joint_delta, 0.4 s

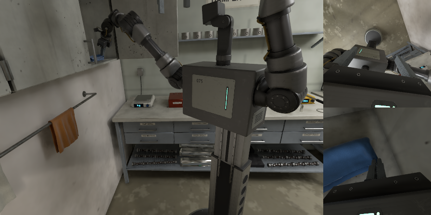R joints 148 22 73 69 60 34 17, 264 -831 1557, 9 -57 -81, -80 -53 28, 3. L joints 166 -7 -122 52 19 115 -106, 314 -40 1717, 0 0 -100, 0 -100 0, 110. Torso joints 927. Camera 764 424 1611, -59 -73 -36, -76 64 -6

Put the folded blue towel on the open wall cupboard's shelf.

R503503497498500500497516 L500500500501500500500500
